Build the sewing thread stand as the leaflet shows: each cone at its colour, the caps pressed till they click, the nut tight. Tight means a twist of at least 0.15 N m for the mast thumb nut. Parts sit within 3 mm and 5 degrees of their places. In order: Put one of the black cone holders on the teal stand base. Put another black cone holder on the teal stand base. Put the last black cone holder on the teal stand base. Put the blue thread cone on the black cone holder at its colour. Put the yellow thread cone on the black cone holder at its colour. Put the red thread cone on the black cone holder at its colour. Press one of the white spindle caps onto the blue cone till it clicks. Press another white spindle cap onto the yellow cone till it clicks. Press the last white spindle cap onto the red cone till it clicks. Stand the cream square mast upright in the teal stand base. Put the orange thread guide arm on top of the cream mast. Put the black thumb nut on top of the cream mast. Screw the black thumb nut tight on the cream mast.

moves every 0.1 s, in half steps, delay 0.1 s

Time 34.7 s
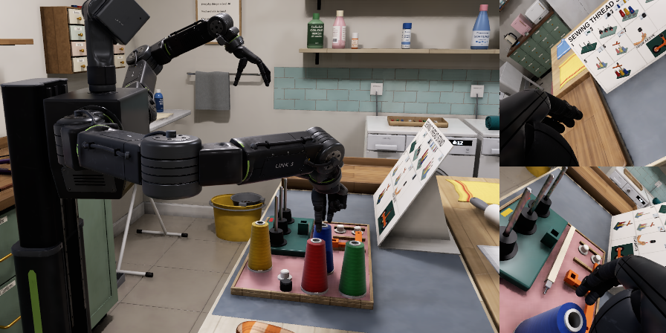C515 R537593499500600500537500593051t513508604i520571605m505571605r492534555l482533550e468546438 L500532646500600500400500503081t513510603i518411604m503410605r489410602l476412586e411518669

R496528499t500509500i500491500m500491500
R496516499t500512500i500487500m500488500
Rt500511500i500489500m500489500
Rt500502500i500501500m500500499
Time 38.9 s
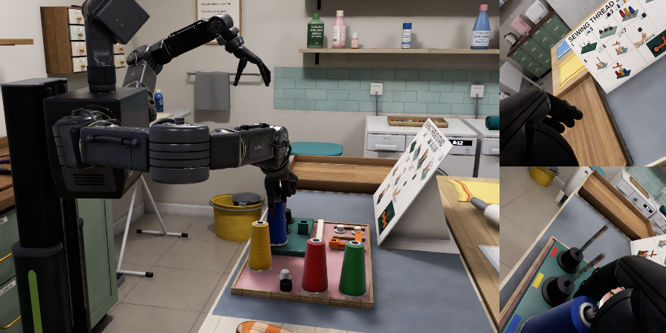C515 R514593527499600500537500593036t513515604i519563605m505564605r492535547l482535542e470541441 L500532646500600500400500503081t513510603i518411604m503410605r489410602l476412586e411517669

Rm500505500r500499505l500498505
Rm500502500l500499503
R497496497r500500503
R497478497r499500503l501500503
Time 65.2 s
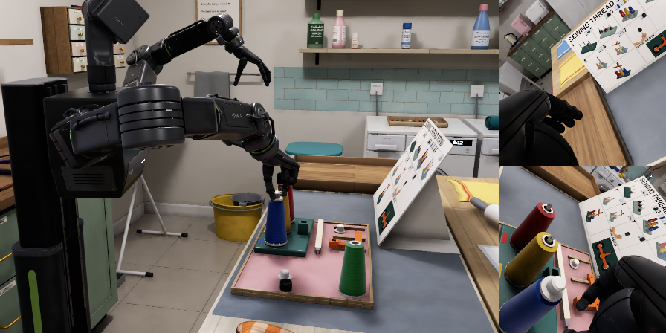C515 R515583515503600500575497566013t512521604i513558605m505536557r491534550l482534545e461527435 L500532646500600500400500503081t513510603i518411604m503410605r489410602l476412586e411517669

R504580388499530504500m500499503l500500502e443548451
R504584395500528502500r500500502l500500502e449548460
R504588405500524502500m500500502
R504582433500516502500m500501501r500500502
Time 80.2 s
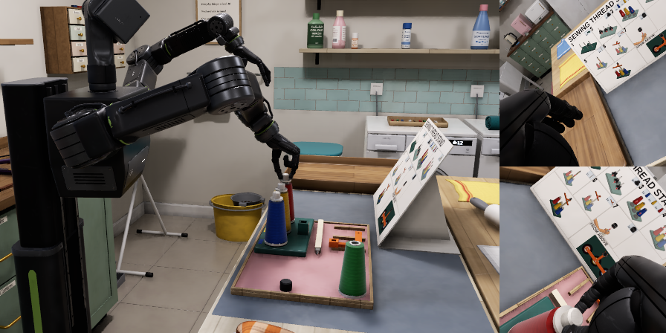C515 R522584563500600499599500514006t514526605i513552606m505537556r492535550l482534545e486519487 L500532646500600500400500503081t513510603i518411604m503410605r489410602l476412586e411517669

R498506498
R498510500
R498510500
R498514500498500502500
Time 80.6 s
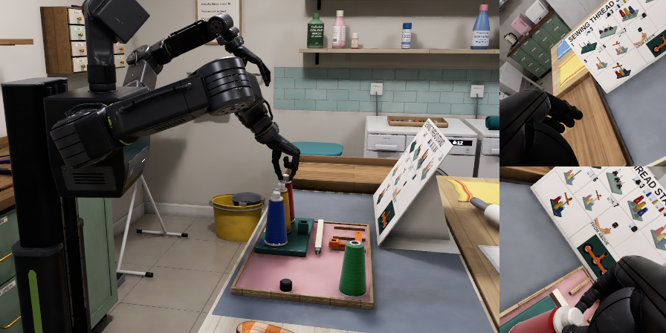C515 R522585563501600499599499514006t514526605i513552605m505537556r492535550l482534545e486520487 L500532646500600500400500503081t513510603i518411604m503410605r489410602l476412586e411517669

R498516498t499507498i501493498m500500501l500500501
Ri501492498
Rt499508498i501492498m500501500l500500499
R497514497t500509498i501491498m500501498r499501499
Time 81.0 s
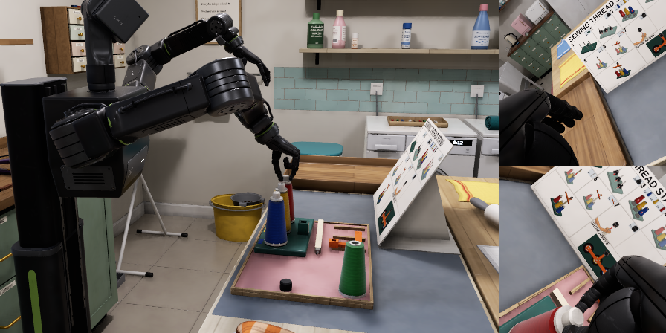C515 R522585564501600499599500514006t513526605i513551605m506537556r492535550l482534545e487520488 L500532646500600500400500503081t513510603i518411604m503410605r489410602l476412586e411517669

Rt500510497i501490497r500501498
R500500498500500500500m500500498l500501499
R498500498m500500498r500501498l500501499
Rl500501499
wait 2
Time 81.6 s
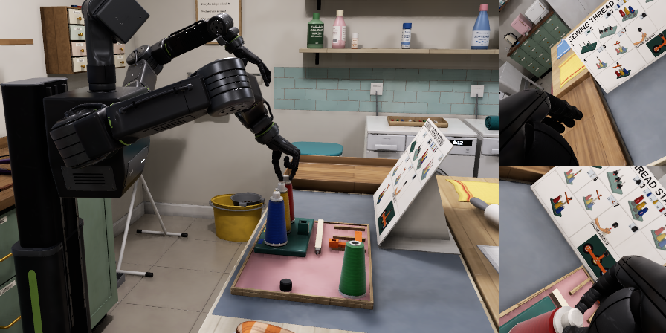C515 R523585564501600499599499514006t513525605i513551605m506538553r492536548l482535544e487520488 L500532646500600500400500503081t513510603i518411604m503410605r489410602l476412586e411517669

hold
R497500497t500509498i501493498
R497498497500500502500t500503499i500497499
Rt500499500i500501500
R499494496t500498500i500501500
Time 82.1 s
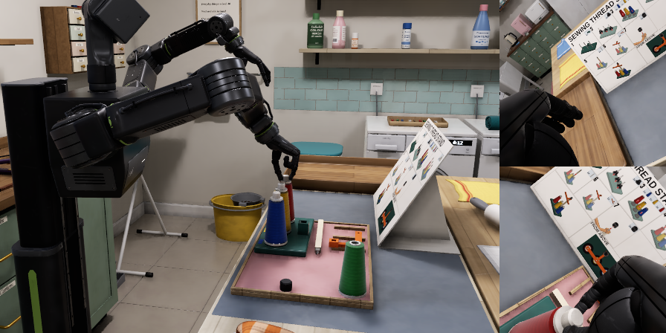C515 R522585563501600499599500514006t513525605i513551605m506537553r492536547l482535543e487520488 L500532646500600500400500503081t513510603i518411604m503410605r489410602l476412586e411517669

R501482484502502500500t500498500i500501500
R507470469504506501500t500500499i500499500
R520478437507512504500t500498500i500503500m500500501r500500501l500500501
R530496408511518506500m500500503r500498503
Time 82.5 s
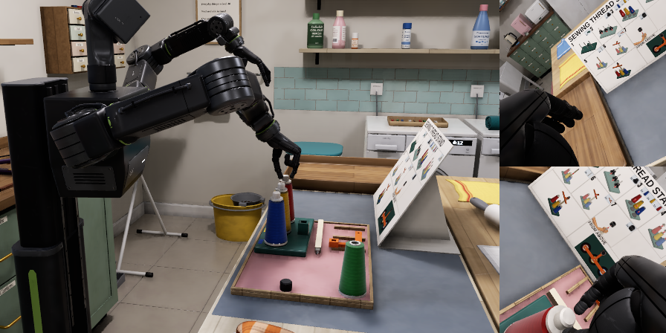C515 R523583561500600499599500512009t513523604i513553605m506537553r492536547l482535543e486519485 L500532646500600500400500503081t513510603i518411604m503410605r489410602l476412586e411517669

R538518390513522507500i500504500r500499502l501498503e487520411
R541532384513524507500m500499506r500498503l500499503e485528411
R540540384513524507500m500500504r500498503l501498503e481530416
R539544386513524507500t500501500i500499500m500501503r500498503l501499503e479536418
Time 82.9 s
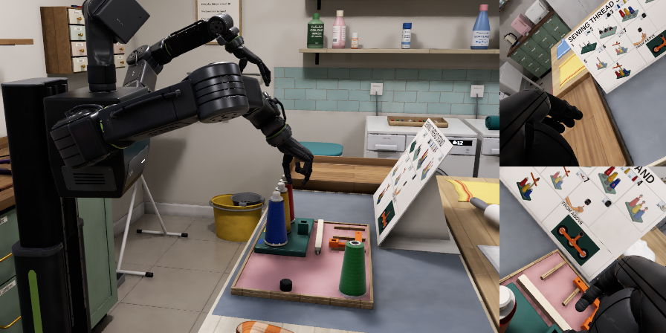C515 R529584545496600507600504501012t513522605i513557605m506537557r492535550l482534546e484522471 L500532646500600500400500503081t513510603i518411604m503410605r489410602l476412586e411517669

R536554391513522505500m500500502r500500502e479544426
R534568401511520504500m500500502r500500502e481548437
R525584422510516502500l500500501e489552457
R516594444506512501500m499500502r500500501e497554475
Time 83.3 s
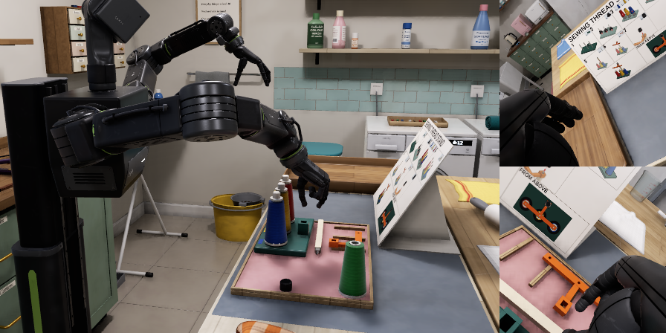C515 R536593527494599515599508488011t513522605i513556605m506537561r492533554l483532549e480529457 L500532646500600500400500503081t513510603i518411604m503410605r489410602l476412586e411518669

R507584469r500501501l500500501e504544493
R503564484
R499536494
hold
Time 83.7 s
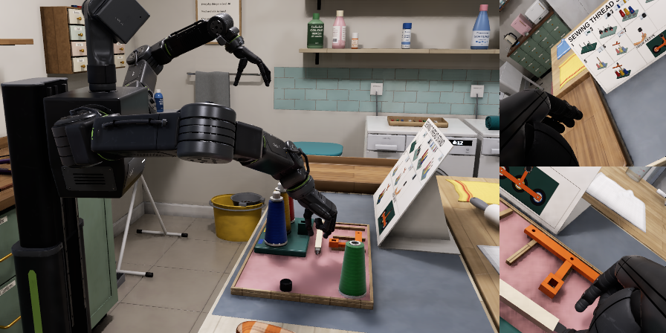C515 R539608519494598518598509483011t513523605i513556605m505537562r492534555l482532550e480537454 L500532646500600500400500503081t513510603i518411604m503410605r489410602l476412586e411518669

hold
hold
R498514502502500500500
R497528503
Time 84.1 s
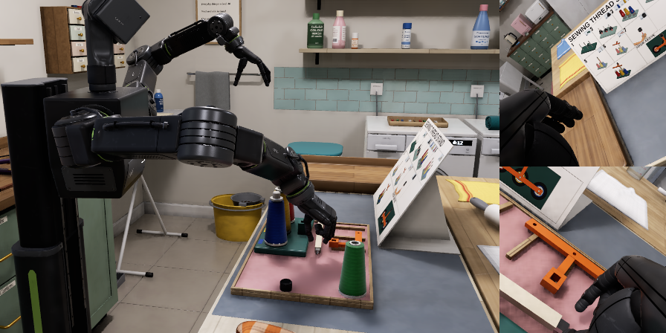C515 R539610519494598518598509483011t513523605i513556605m505537562r492534555l482532550e480538454 L500532646500600500400500503081t513510603i518411604m503410605r489410602l476412586e411518669

R498536502502502498500
R498534500t500503500i500497500
R498524500t500505500i500495500
R496514499500500500500t500505500i500494500
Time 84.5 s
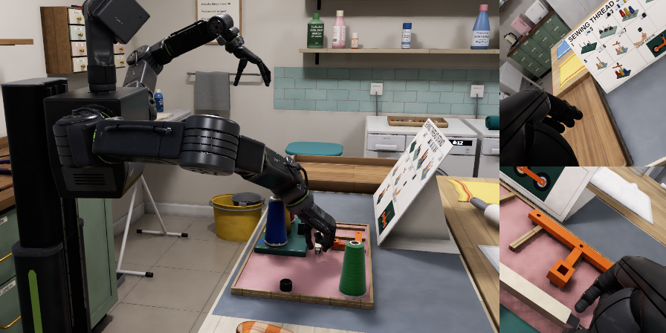C515 R539616520495598519598509482009t513524605i513554606m505537562r492534555l482532550e481542455 L500532646500600500400500503081t513510603i518411604m503410605r489410602l476412586e411518669

Rt500505500i500494500
Rt500505500i501494500
Rt500505500i501493500
Rt500500499i501492499
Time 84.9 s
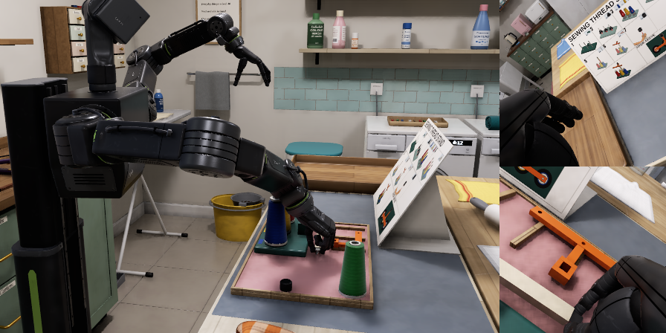C515 R539617520495598519598509482002t513529605i513550607m505537562r492534555l482532550e481543455 L500532646500600500400500503081t513510603i518411604m503410605r489410602l476412586e411518669

Rt500505498i501492497m500500499
Rt500509497i501490496m501500497r500500498l500500498
R496502499
R496498499t501511497m500500497r500500498l501500498
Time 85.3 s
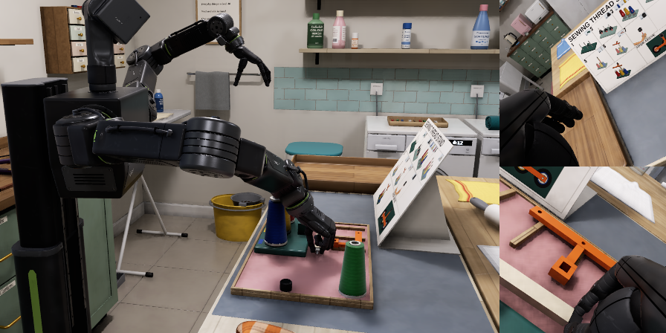C515 R539617520495598519598509482001t513529605i513548606m505537560r492534554l482533549e481543455 L500532646500600500400500503081t513510603i518411604m503410605r489410602l476412586e411518669

R498478502t501509498i502490497m500500497r500500498l501500498
R499452504r500500498
R501420513500500498500t501507498i502491497m500500497r500500498l500500498e497456503
R501400523501500496500t501506498i501493498r500501498e498444510
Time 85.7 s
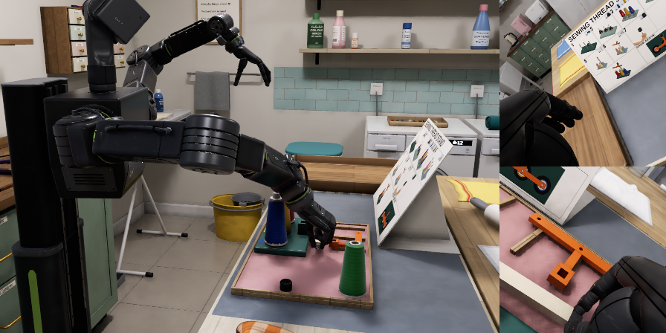C515 R539612521495598519598509482000t513530605i514548606m505537557r492534552l483533547e481541455 L500532646500600500400500503081t513510603i518411604m503410605r489410602l476412586e411518669

R503390535504500493500t500506498m500500499l500501499
R502390547508500490500t500508498i501492498
R506396559513500488500i501491497
R508402567515500487500t500509497i501490496r499501499l500501499e508466530
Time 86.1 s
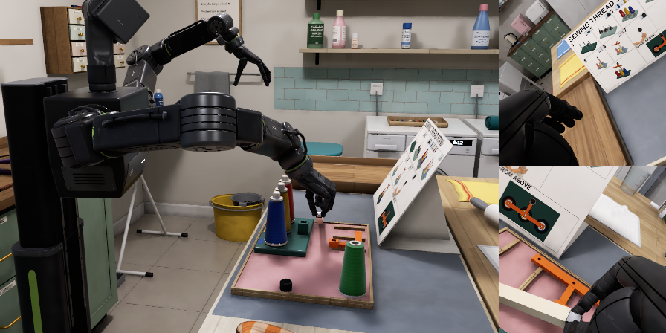C515 R540594527499598522598505482000t513530605i514548606m505537556r492535550l482533545e480532457 L500532646500600500400500503081t513510603i518411604m503410605r489410602l476412586e411518669

R512410578517500489500m500500499e512470539
R512420586518500492500t501509497e516472550
R512432595515500495500r500500499e521478564
R513442599l500500499e522478578
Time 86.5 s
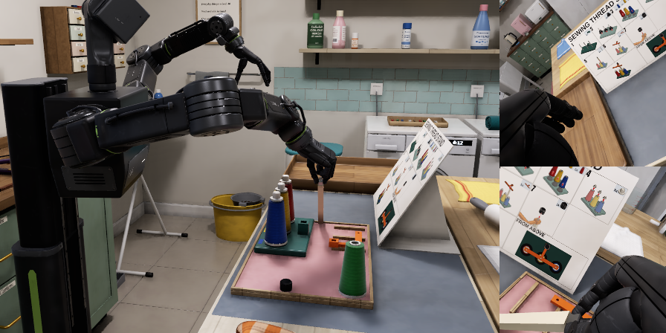C515 R542579542505595531598501482000t513529605i513547606m505537555r491535549l482534545e482526463 L500532646500600500400500503081t513510603i518411604m503410605r489410602l476412586e411518669

R514456595494500501500
R514470587477500503500
R512482576464500505500
R510490568458500505500
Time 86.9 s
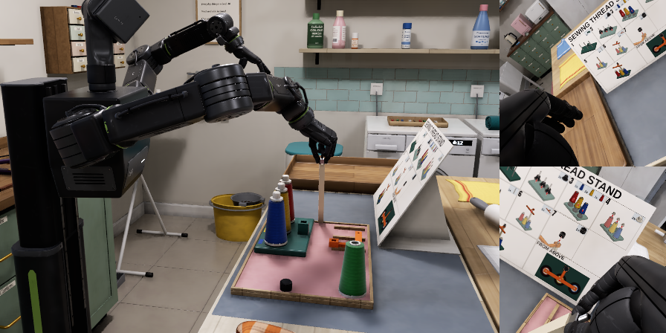C515 R545571557504597526598501482000t513529605i513547606m505537555r491535548l482534544e486522479 L500532646500600500400500503081t513510603i518411604m503410605r489410602l476412586e411517669

R507494561458500507500
R506500557458500507500i501492498m500500499e497520626
R504502546466500505500e495522609
R503504533475500503500e490518582
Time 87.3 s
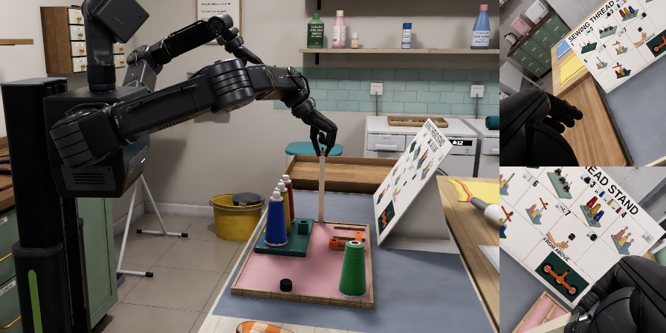C515 R546569568500600501598501482000t513529605i513547606m505537554r491535548l482534544e487521501 L500532646500600500400500503081t513510603i518411604m503410605r489410602l476412586e411517669

R501504516485498501500
R499502504
R499498496496496499500
R500490492498492500500
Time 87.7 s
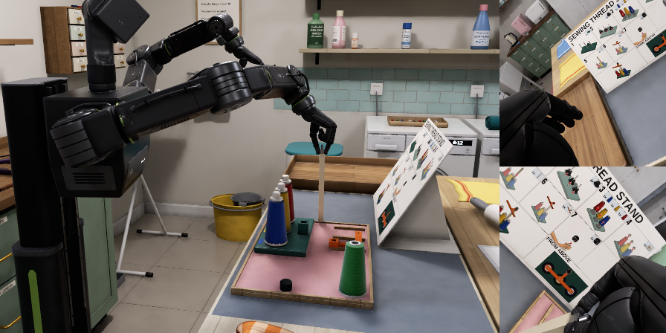C515 R547569571499600493599500483000t513529605i513547606m505537554r491535548l482534544e485523512 L500532646500600500400500503081t513510603i518411604m503410605r489410602l476412586e411517669

R498478491500486500500
R496466491500480500500
R492454488500474500500
R489448483500468500500
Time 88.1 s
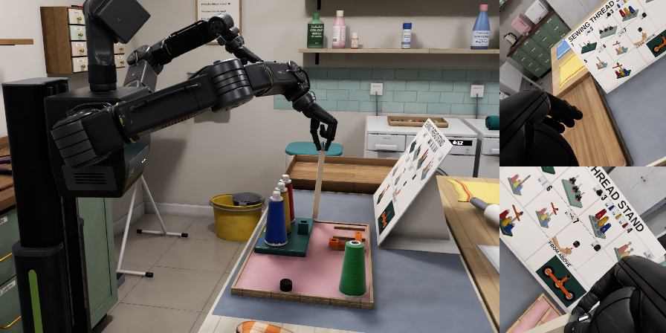C515 R547566570499600492600500492000t513529605i513547606m505537554r491535548l482534544e485522509 L500532646500600500400500503081t513510603i518411604m503410605r489410602l476412586e411517669

R486444479500462500500
R485444474500458500500e493466445
R482446471502456500500e488460442
R480450469502454500500e489468438
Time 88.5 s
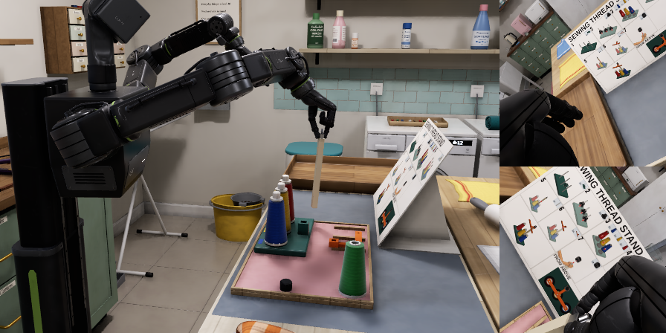C515 R545556567501600492599500515000t513529605i513547606m505537554r491535548l482534544e485517501 L500532646500600500400500503081t513510603i518411604m503410605r489410602l476412586e411517669

R477454464502454500500e492482435
R478460460500454500500
R476466458500454500500
R477470456500452502500
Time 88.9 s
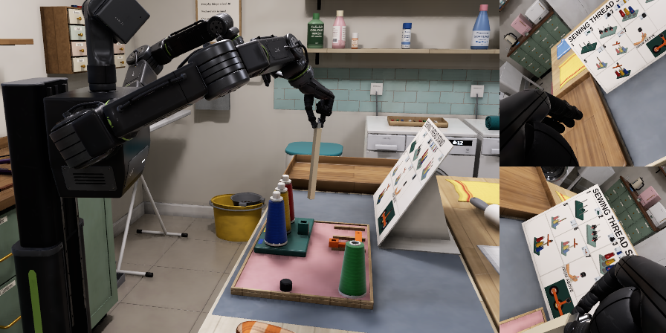C515 R542549561504600493591500541000t513529605i513547606m505537554r491535548l482534544e483512489 L500532646500600500400500503081t513510603i518411604m503410605r489410602l476412586e411517669

R475474456500452502500
R475480456500452502500
R474486458500454500500
R476494458500454500500
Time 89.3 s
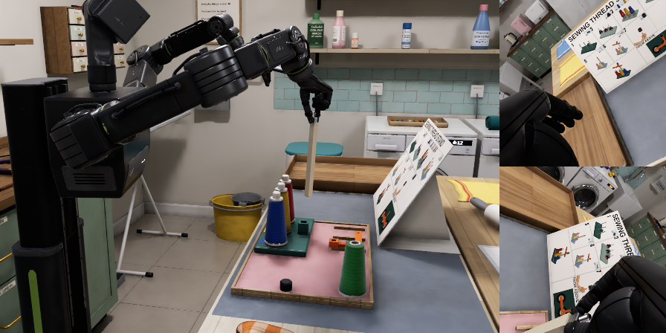C515 R538545554506600493576500566000t513529605i513547606m505537554r491535548l482534544e483514477 L500532646500600500400500503081t513510603i518411604m503410605r489410602l476412586e411518669

R478502460502454500500e498526453
R479510463502454502500
R481518467500454502500
R482526471500456502500
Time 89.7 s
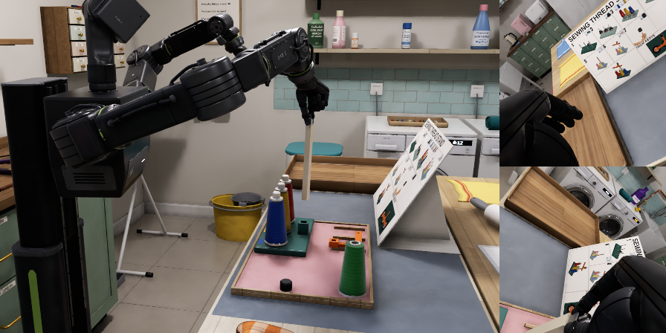C515 R534546548507600496555500584000t513529605i513547606m505537554r491535548l482534544e482519468 L500532646500600500400500503081t513510603i518411604m503410605r489410602l476412586e411517669

R484532478500460502500
R487534483500464500500
R490534488500468500500
R494532489500474500500t502510497
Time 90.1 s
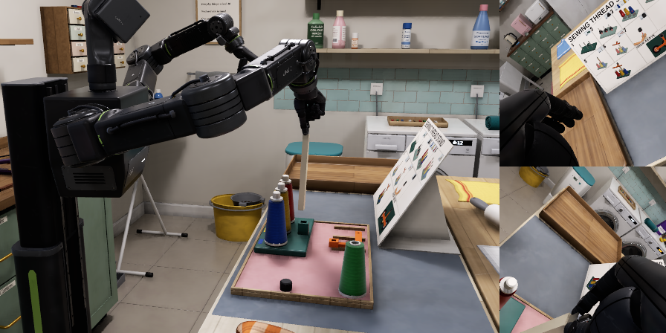C515 R532551545508600497533500594000t513529605i513547606m505537554r491535548l482534544e483526464 L500532646500600500400500503081t513510603i518411604m503410605r489410602l476412586e411517669

R495526493500482502500
R495518495500488502500
R497510497
R497506497500496500500
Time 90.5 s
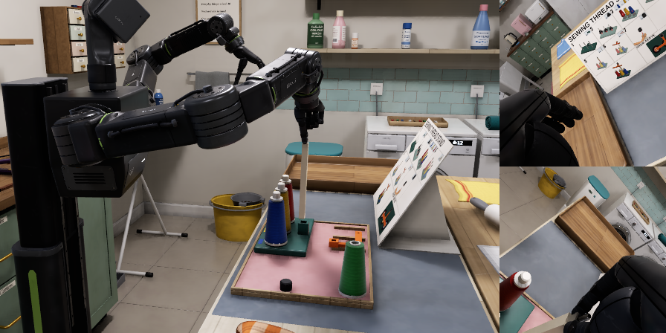C515 R532556544507600498522500597000t513529605i513548606m505537554r491535548l482534544e483530463 L500532646500600500400500503081t513510603i518411604m503410605r489410602l476412586e411517669

hold
hold
hold
R498500498
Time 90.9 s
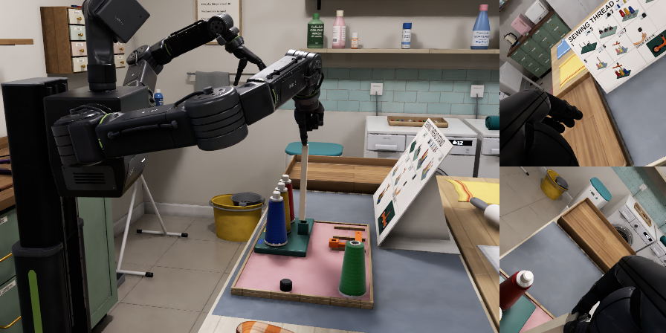C515 R532557544508600498521500598000t513529605i513548606m505537554r491535548l482534544e484531463 L500532646500600500400500503081t513510603i518411604m503410605r489410602l476412586e411517669

R500502500500498500500
R502502500
R502504500
R502504500500498500500
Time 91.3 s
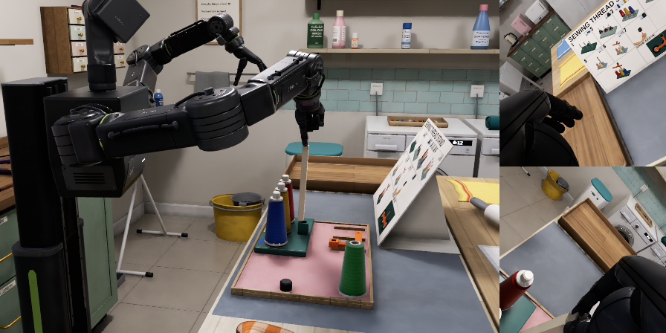C515 R532557544507600498520500598000t514529605i513548606m505537554r491535548l482534544e484531463 L500532646500600500400500503081t513510603i518411604m503410605r489410602l476412586e411517669

R502504500
R500504500500498498500
R498506500
R500504500
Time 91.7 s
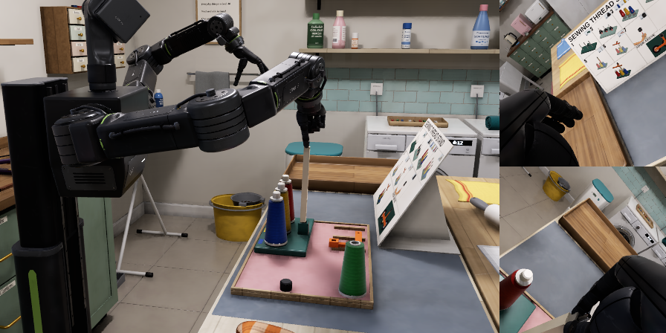C515 R533558544508600498519500598000t514529605i513548606m505537554r491535548l482534544e484532464 L500532646500600500400500503081t513510603i518411604m503410605r489410602l476412586e411517669

R504502501
R511502504
R520502511
R527504516e511496533
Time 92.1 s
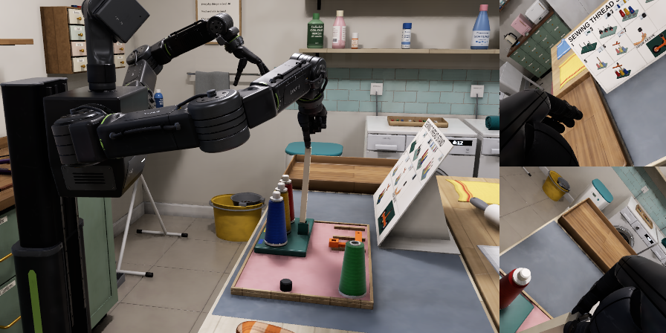C515 R534559545508600498519500598000t513530605i513548606m505537554r491535548l482534544e485532465 L500532646500600500400500503081t513510603i518411604m503410605r489410602l476412586e411517669

R533504517
R537504520
R537504518
R524502511
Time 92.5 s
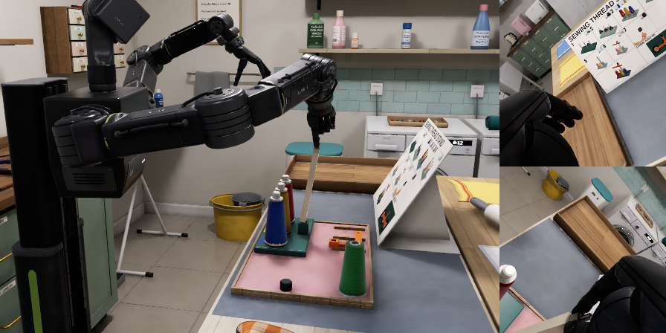C515 R541560549508600498519500598000t513530605i513548606m505537554r491535548l482534544e487532471 L500532646500600500400500503081t513510603i518411604m503410605r489410602l476412586e411518669

R509500504
R495498497
R486500491
R486500491
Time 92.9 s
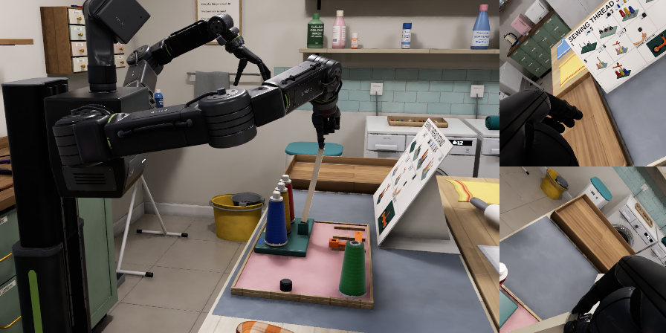C515 R543560550508600498519500598000t513530605i513548606m505537554r491535548l482534544e488533474 L500532646500600500400500503081t513510603i518411604m503410605r489410602l476412586e411518669

hold
hold
hold
R488496491t500509497
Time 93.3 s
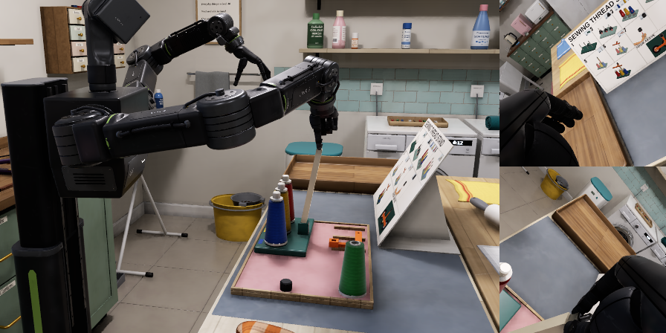C515 R541560549508600498519500598000t513530605i513548606m505537554r491535548l482534544e487533473 L500532646500600500400500503081t513510603i518411604m503410605r489410602l476412586e411518669

R477494483
R466494476
R461496473
R462502475
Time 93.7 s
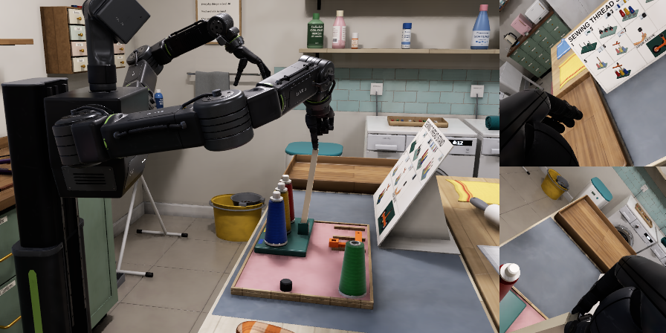C515 R538560547509600498519500598000t513530605i513548606m505537554r491535548l482534544e486533469 L500532646500600500400500503081t513510603i518411604m503410605r489410602l476412586e411518669

R466506478
R477512485
R484518488
R491524494e498508491
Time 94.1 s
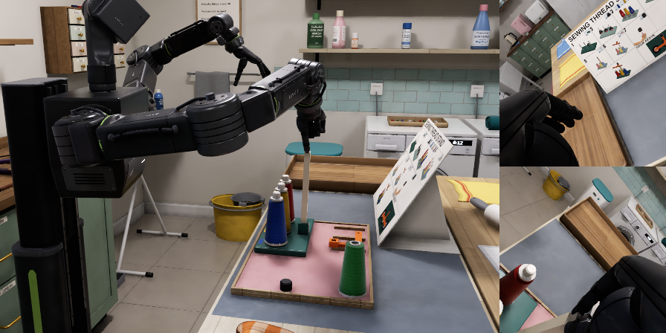C515 R533562543509600498519500598000t513530605i513548606m505537554r491535548l482534544e484534463 L500532646500600500400500503081t513510603i518411604m503410605r489410602l476412586e411518669

R493526496t500507498i501493497e501510496
R497520497t500502499i500497499e500506498
R497512497t500499500i500501500
R497502497t500499500i500502500
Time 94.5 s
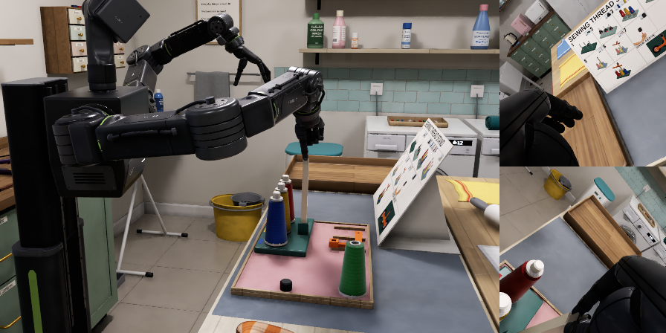C515 R532566543508600498519500598001t513529605i513548606m505537554r491535548l482534544e484535461 L500532646500600500400500503081t513510603i518411604m503410605r489410602l476412586e411517669

R496494499t500499500i500502500
R498476500t500498500i499503500
R498456500t500495500i499506500m500500501r500500501l500500501
R498446498t500490500i499510499m500500502r500499504
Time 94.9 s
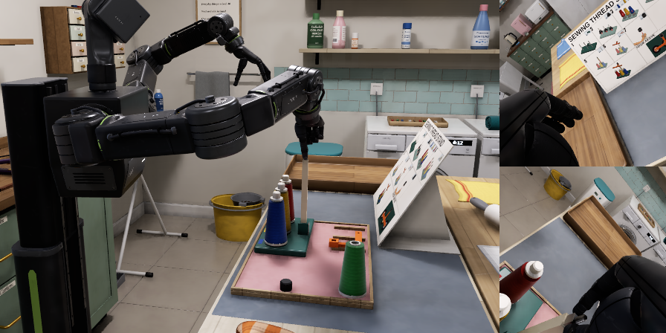C515 R532564543508600498519500598005t513527605i513551606m505537554r491535548l482534544e484535461 L500532646500600500400500503081t513510603i518411604m503410605r489410602l476412586e411518669

R498448498t500490500i500510499m500499506l501499505
R498464498t500494500r500500503
R498480498i500503500m500501503r500500503l500500503
Rm500500503r500500502l500500501
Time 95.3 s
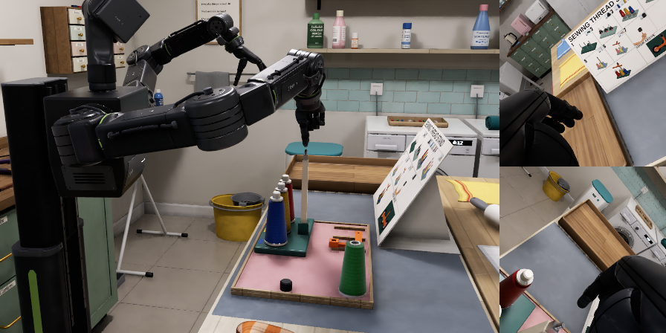C515 R532556543508600498519500598019t513517605i513562605m506536560r492534553l482533548e484531463 L500532646500600500400500503081t513510603i518411604m503410605r489410602l476412586e411517669

Rl500500501
Rr500500501
hold
Rt500497500i501504501m499500504
Rt500489501i502513501m499505519
Rt500480500i504520500m498524537
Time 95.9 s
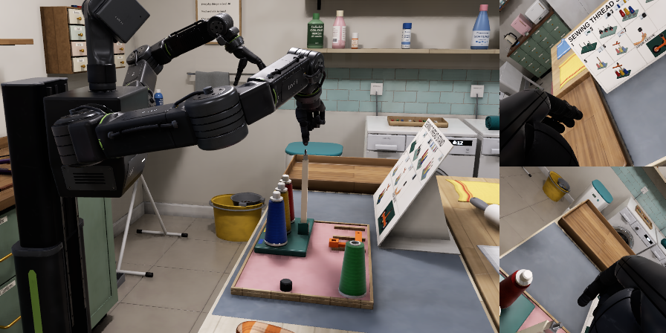C515 R532556543508600498519500598022t513515605i513565606m505536565r492534555l482533549e484531463 L500532646500600500400500503081t513510603i518411604m503410605r489410602l476412586e411517669

Rt500477498i505520498m499544536
Rt500483498i505514498m499544522l500499501
Rm502531505
Rm502515500
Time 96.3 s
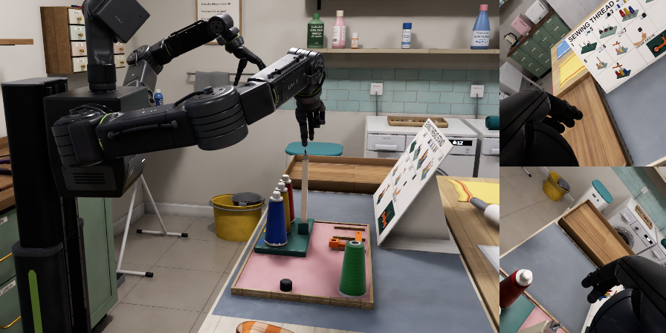C515 R532556543508600498519500598080t512491604i519588605m503580606r492534555l482533550e484531463 L500532646500600500400500503081t513510603i518411604m503410605r489410602l476412586e411517669

hold
Rm501502500
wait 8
R509514488502500502500t500503501i500497501m500496500
R522532476501500504500t500507501i500495501m500497500
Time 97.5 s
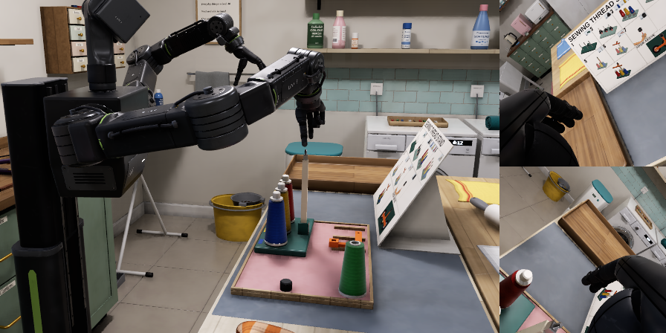C515 R533556543508600498519500598080t512490603i519589604m505590605r492534555l482532550e484531463 L500532646500600500400500503081t513510603i518411604m503410605r489410602l476412586e411517669

R535564461501500506500t500509501i500493501m500493500e505536495
R543592452501500506500t500509500i500493500m500489500e506548493
R548610449503502507500t500511500i501490500m500488500e506560493
R550616449503502507500t500513500i501489500m500488500e503562497
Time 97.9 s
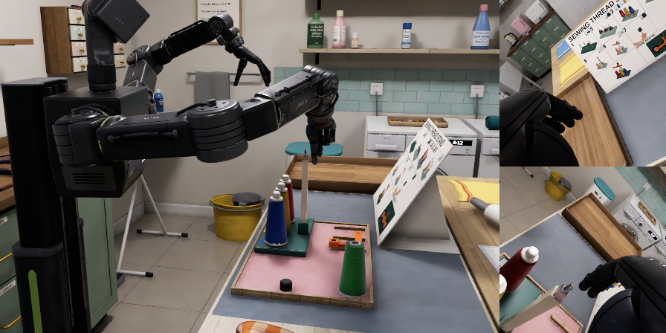C515 R539568537504600499519500598066t513500604i519580605m505579605r492534555l482532550e484536462 L500532646500600500400500503081t513510603i518411604m503410605r489410602l476412586e411518669

R545620454t500513500i500489500m500488500
R539624459501502504500t500506500i500489500m500489500
R527626469t500504500i500495500m500495500
R519624478500500502500t500503500i500496500m500497500
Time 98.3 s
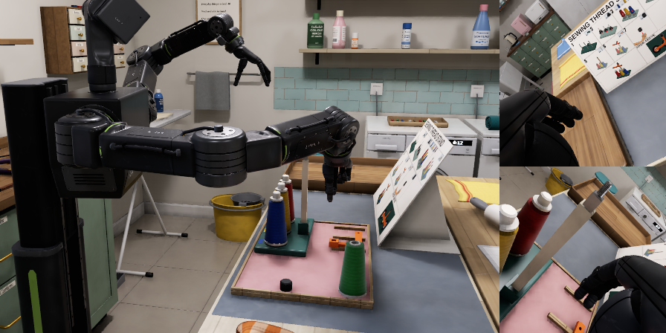C515 R547589529500600500520500598040t512513604i520566606m505565605r492534555l482532550e485547462 L500532646500600500400500503081t513510603i518411604m503410605r489410602l476412586e411518669

R509604488t500499500i500499500e499546512
R503576495500500500500t500504499i500496499m500496499r500500499l501501499e501532513
R499542496t500501500i500499500m500499500r500500501
R497518497t500503500i500498500m500499500r500499500
